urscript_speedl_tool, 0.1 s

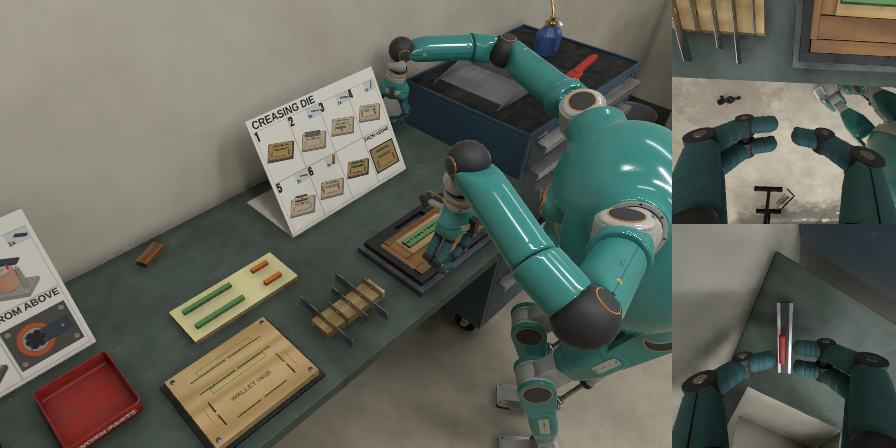R 155 881 1494, -11 99 4, 96 11 -27, 16, tips 0 -17 130, 12 16 131, -12 16 130. L 214 755 750, 0 100 0, 74 0 67, 13, tips 0 16 129, 12 -14 130, -12 -14 130. Base. Camera 921, 0 66 75, 100 1 0

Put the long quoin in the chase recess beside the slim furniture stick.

speedl(in_tool([0.002, 0.000, 0.044, 0.00, 0.00, 0.00]), a=5) # right
rq_move(222) # right
set_thumb([0.000, 0.000, 0.000]) # right
set_index([0.000, 0.000, 0.000]) # right
set_middle([0.000, 0.000, 0.000]) # right
speedl(in_tool([0.000, 0.000, 0.000, 0.00, 0.00, 0.00]), a=5) # left
rq_move(229) # left
set_thumb([0.000, 0.000, 0.000]) # left
set_index([0.000, 0.000, 0.000]) # left
set_middle([0.000, 0.000, 0.000]) # left
set_base([0.000, 0.000, 0.00])
